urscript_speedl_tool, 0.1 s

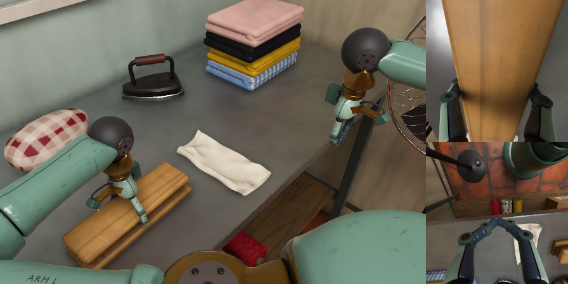R 221 406 476, 0 100 0, -73 0 -69, 0, tips 0 -4 95, 0 4 96. L -155 502 394, 0 100 -1, -77 0 64, 63, tips 0 37 99, 0 -37 98. Camera 531, -1 65 76, 100 1 0

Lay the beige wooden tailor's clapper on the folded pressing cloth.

speedl(in_tool([0.000, 0.000, 0.000, 0.00, 0.00, 0.00]), a=5) # right
rq_move(255) # right
set_thumb([0.000, 0.000, 0.000]) # right
set_index([0.000, 0.000, 0.000]) # right
speedl(in_tool([0.001, -0.002, -0.011, -0.02, -0.01, -0.04]), a=5) # left
rq_move(107) # left
set_thumb([0.000, 0.000, 0.000]) # left
set_index([0.000, 0.000, 0.000]) # left
